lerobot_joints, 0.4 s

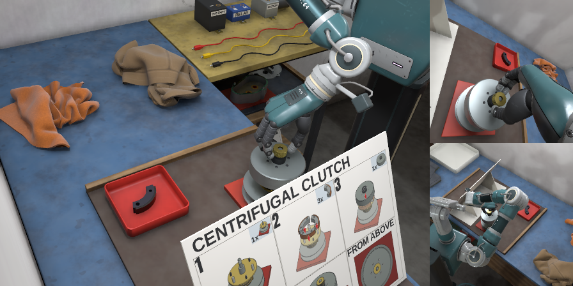R joints 120 13 -116 120 80 -85 135, 449 17 164, 0 0 -100, 85 -52 0, 30, tips 15 24 124, 24 70 125, 6 68 125, -10 43 56, -22 41 51. Torso joints 629. Base. Camera 1018 378 743, -54 -52 -66, -73 68 6
{"j1.pos": 120.3, "j2.pos": 12.8, "j3.pos": -116.4, "j4.pos": 119.6, "j5.pos": 80.1, "j6.pos": -85.4, "j7.pos": 134.8, "grip.pos": 31, "thumb_x.pos": 14.6, "thumb_y.pos": 24.2, "thumb_z.pos": 124.3, "index_x.pos": 23.7, "index_y.pos": 69.8, "index_z.pos": 125.2, "middle_x.pos": 6.1, "middle_y.pos": 68.4, "middle_z.pos": 125.4, "ring_x.pos": -10.2, "ring_y.pos": 42.8, "ring_z.pos": 56.5, "little_x.pos": -22.3, "little_y.pos": 41.3, "little_z.pos": 50.7, "t1.pos": 629.1, "forward.pos": 0.0, "left.pos": 0.0, "turn_left.pos": 0.0}

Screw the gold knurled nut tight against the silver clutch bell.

{"j1.pos": 121.3, "j2.pos": 30.9, "j3.pos": -121.0, "j4.pos": 128.5, "j5.pos": 62.2, "j6.pos": -53.2, "j7.pos": 85.1, "grip.pos": 45, "thumb_x.pos": 14.7, "thumb_y.pos": 17.8, "thumb_z.pos": 124.3, "index_x.pos": 23.7, "index_y.pos": 75.0, "index_z.pos": 125.2, "middle_x.pos": 6.1, "middle_y.pos": 75.7, "middle_z.pos": 124.9, "ring_x.pos": -10.2, "ring_y.pos": 39.4, "ring_z.pos": 63.9, "little_x.pos": -21.7, "little_y.pos": 38.8, "little_z.pos": 58.3, "t1.pos": 629.5, "forward.pos": -0.1, "left.pos": -0.2, "turn_left.pos": 0.0}
